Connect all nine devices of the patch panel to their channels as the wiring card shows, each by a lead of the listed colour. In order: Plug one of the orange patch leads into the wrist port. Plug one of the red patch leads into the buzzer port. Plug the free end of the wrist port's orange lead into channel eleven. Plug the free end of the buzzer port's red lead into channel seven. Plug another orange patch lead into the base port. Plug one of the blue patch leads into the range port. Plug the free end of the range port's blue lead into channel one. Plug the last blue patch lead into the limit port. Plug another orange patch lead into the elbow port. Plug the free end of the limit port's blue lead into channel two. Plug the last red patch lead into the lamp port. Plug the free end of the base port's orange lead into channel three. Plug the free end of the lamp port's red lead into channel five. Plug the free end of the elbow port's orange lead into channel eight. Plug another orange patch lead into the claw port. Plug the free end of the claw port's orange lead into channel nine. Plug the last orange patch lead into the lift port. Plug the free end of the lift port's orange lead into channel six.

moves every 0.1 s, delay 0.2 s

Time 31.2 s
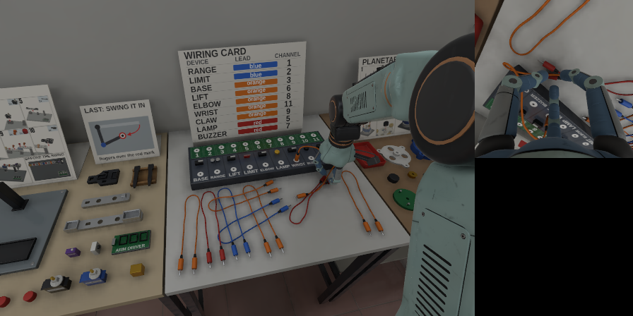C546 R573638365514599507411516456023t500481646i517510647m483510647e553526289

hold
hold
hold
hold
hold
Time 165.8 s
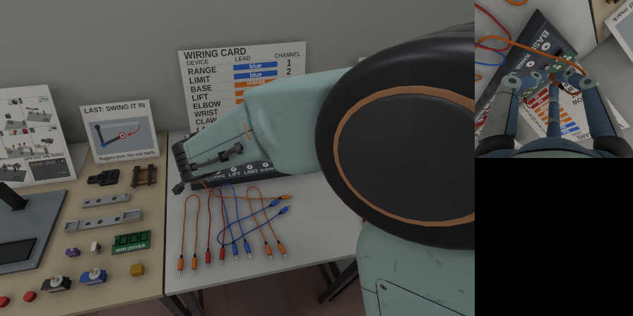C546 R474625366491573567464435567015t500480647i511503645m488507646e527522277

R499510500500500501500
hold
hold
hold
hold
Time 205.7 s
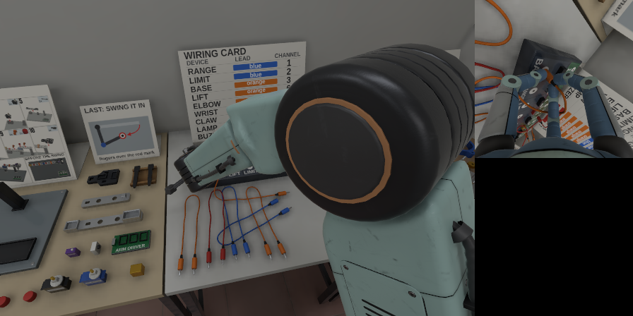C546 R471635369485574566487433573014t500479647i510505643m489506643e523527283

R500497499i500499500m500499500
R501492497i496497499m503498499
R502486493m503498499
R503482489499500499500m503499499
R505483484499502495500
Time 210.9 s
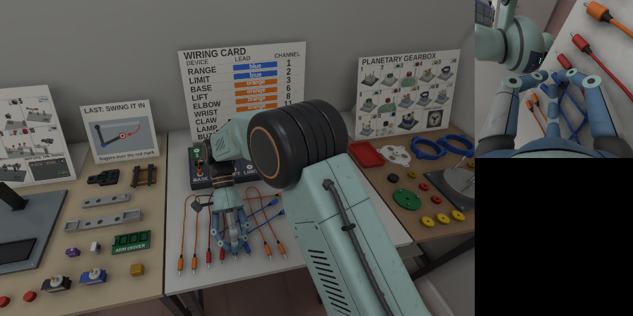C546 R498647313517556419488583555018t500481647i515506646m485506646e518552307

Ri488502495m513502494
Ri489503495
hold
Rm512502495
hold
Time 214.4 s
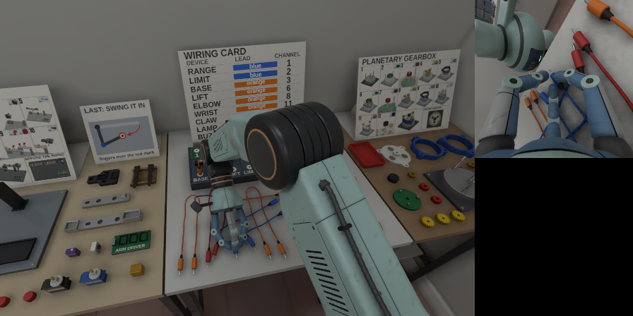C546 R498648314520556420486583554016t500481646i514504644m487506645e517554307

R500502500i506510503m495505503
Ri506510503m495506503
Ri506511503m494506503
Rm494507503
Ri506512503
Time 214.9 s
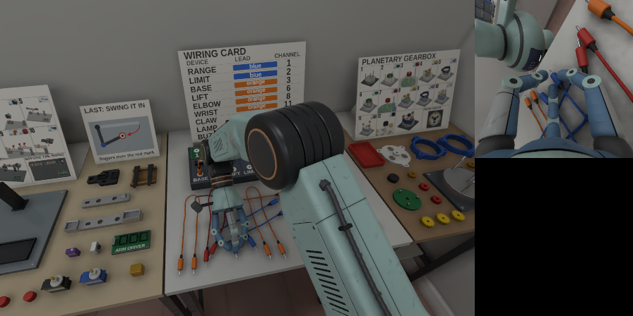C546 R498648314520556420486583555019t500481647i516506646m485507646e518553308

Rm494508503
Ri487495496m514494495
Ri483492491m516492492
hold
Ri486498493m512496494
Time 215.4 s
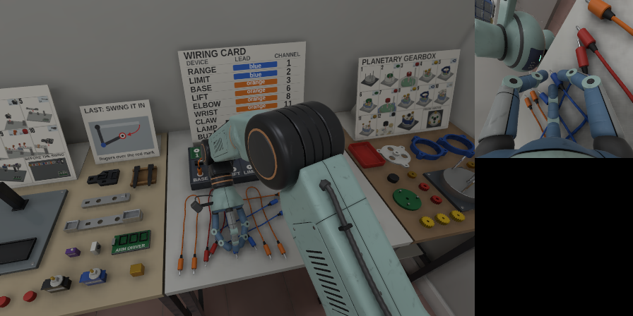C546 R498648314520556420486583555015t500481647i514505646m488506645e518553307

Ri488501494m512499494
Ri488502495
hold
hold
hold
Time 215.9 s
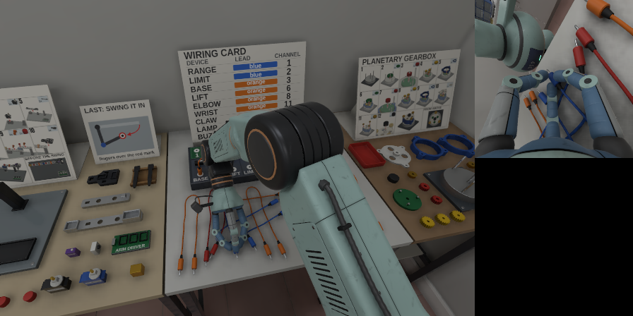C546 R498648314520556420486583555013t500481647i512501644m489502644e518554308

hold
R500495500501500500500
R499489501502500499500
R498485505507499498500
R497484510513498497500
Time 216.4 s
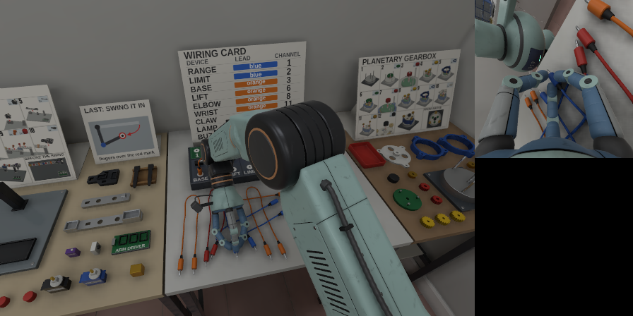C546 R498647314520557420486582555013t500481647i512502644m489503644e518553307

R496486515519498496500
R494489518523497496500
R493491520526497496500
R493491522527498497500
R493490523527498498500
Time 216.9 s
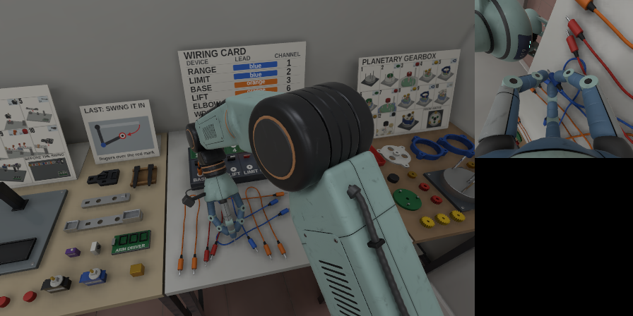C546 R496640322527578443489561578013t500481647i512502644m489503644e518542299

R493491524527498499500
R493491525526498501500
R493490527527499503500
R493489529527499505500
R492489530527499506500
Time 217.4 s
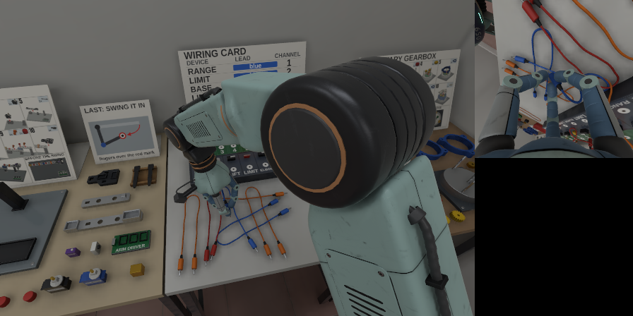C546 R492635337530595489487516598013t500481647i512502644m489503644e521531287

R492489532526499509500
R491489534525499511500
R492488536523499513500
R492490536521498514500
R494496532518498513500
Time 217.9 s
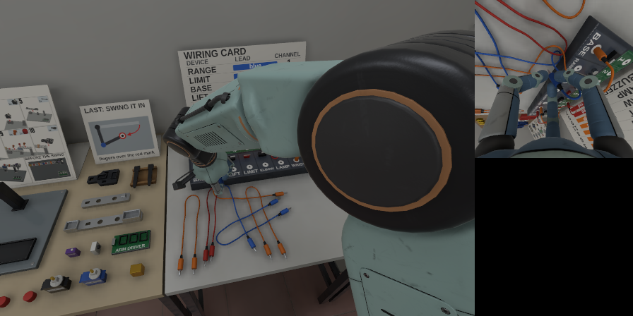C546 R487629356515592535488467593013t500481647i512502644m489503644e526524279

R495503524513499511500
R497510514507499507500
R499514506
R500509502
R500503500501500500500
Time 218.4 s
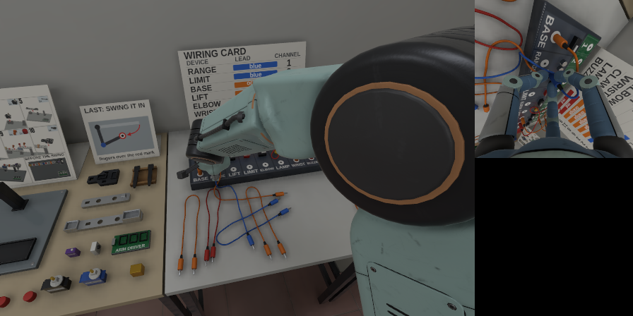C546 R484630369498583556494444583013t500481647i512502644m489503644e528523280

hold
hold
hold
hold
R501504502
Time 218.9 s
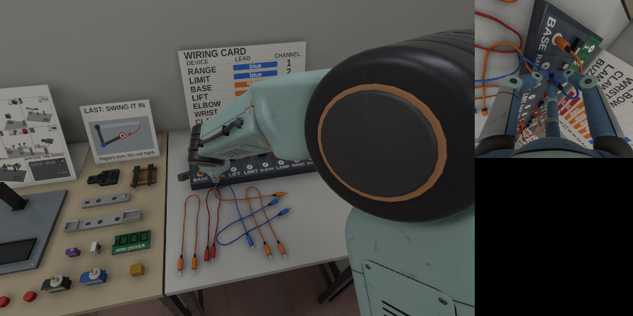C546 R484631370497582557494443582013t500481647i512502644m489503644e527524281

R502508503
R502508502
R501505501
R500503501
R500503501
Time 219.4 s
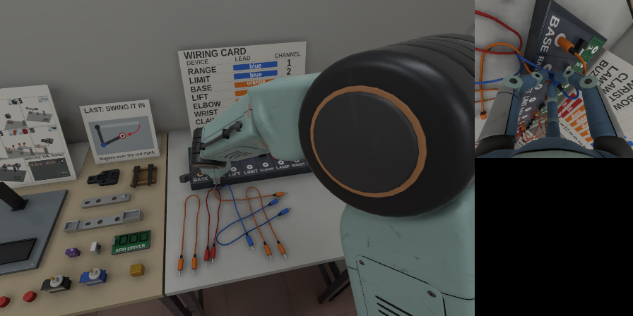C546 R484634370497583556494444582013t500481647i512502644m489503644e527525282

R500503500
R500504500
hold
hold
hold
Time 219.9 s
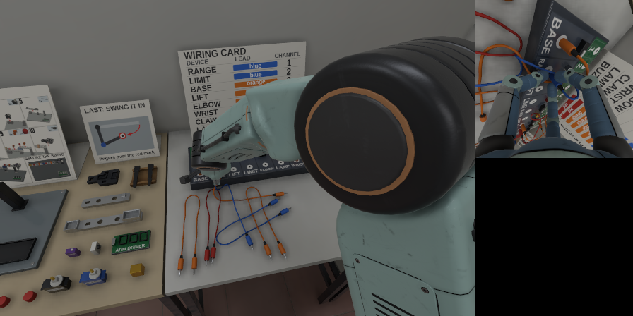C546 R484635371497582557494443582013t500481647i512503644m489503644e526526283

R501504499503500499500
R500506499507500498500
R499507499
R499507500
R500505500
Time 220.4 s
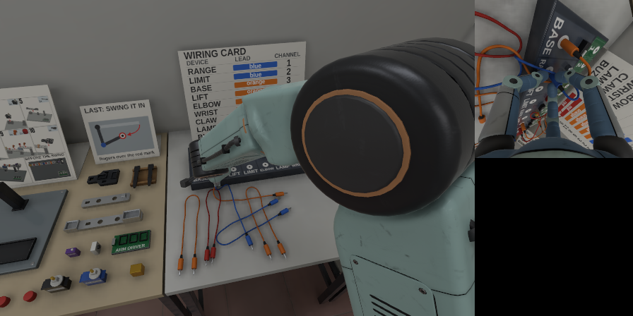C546 R484636370499579561493439579013t500481647i511504644m489504644e526526283

R500505500
hold
Rt500498501
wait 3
R500503501t500496501i508506503m492508503
R500500501t500496500i509507503m491509503
R500495503501500500500t500495500i510508503m490510503
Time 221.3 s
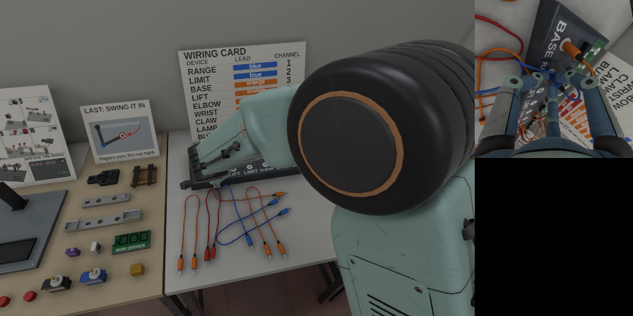C546 R484637370499579562493438578012t500482646i511505644m489504644e525526283

R500489504502500500500t500495501i507506502m494505502
R500490503502500500500t500499500i504505501m500499500
R499495501502500500500i500501500
R499498500t500506498i491496497m508494497
Rt500510496i485491493m513492493
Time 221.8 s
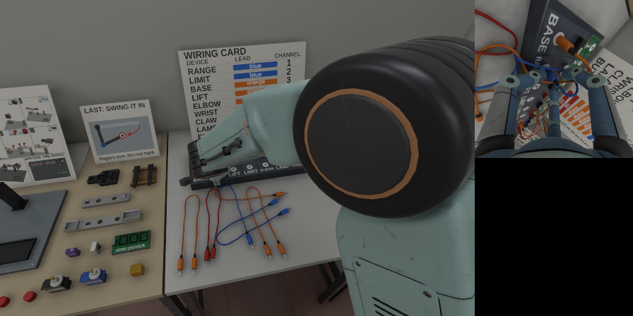C546 R484634371499578563493437577031t500477647i521512647m480513647e526525282

Rt500512495i484491492m514492492
Rt500507497i490494495m509495495
Rt500494503i508505504m492505504
Rt500492503i510506505m490506505
Rt500492504i511507505m489506505
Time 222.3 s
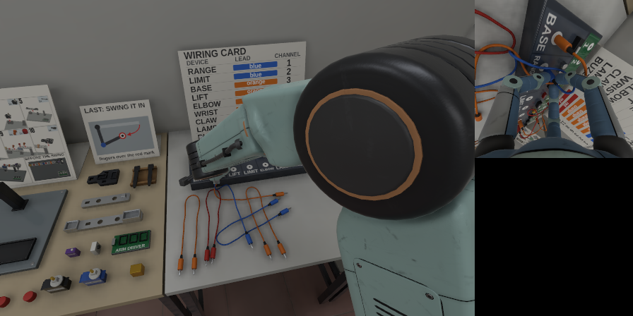C546 R484633371499577564493436577009t500485644i510506642m490506642e526525282

Rt500497501i505503502m495503502
Rt500501500i501500500m500500501
Rm502499499
Ri499499499
hold
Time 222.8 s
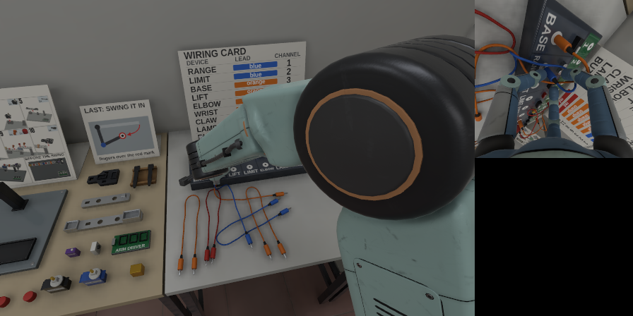C546 R484633371499577564493436577028t500479647i519511647m481511647e526525282

Ri499500500
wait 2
Rt500504500i487493496m513493496
Ri483490491m517490491
Ri484490491m517490491
Ri484491489m516491489
Rt500505498i484492489m516492489
Rt500508497i484493489m516492489
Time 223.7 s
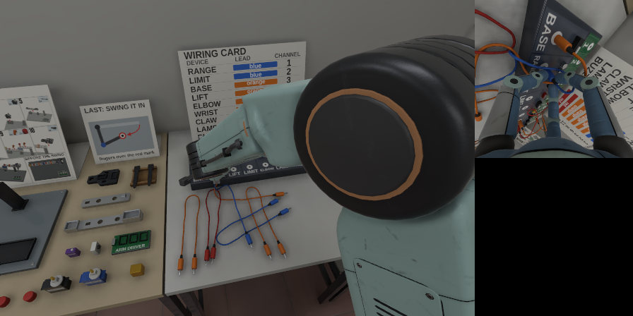C546 R484633371499577564493436577011t500480648i510505643m491504643e526525282

Rt500511495m517494488
Rt500513494m517496488
Rt500515492
hold
hold
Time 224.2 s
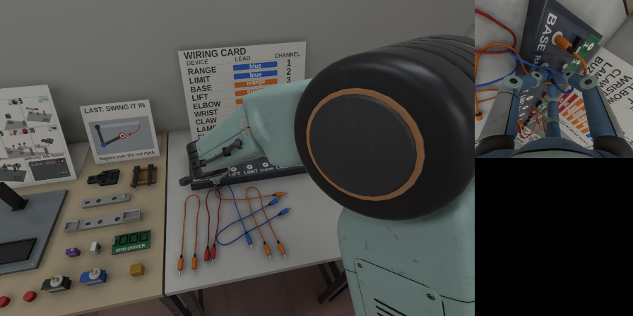C546 R484633371499577564493436577009t500480647i509503642m493502641e526525282

Rt500502500
Rt500503501
R500502503t500504501
R500505504t500507499
R500509504t500509498
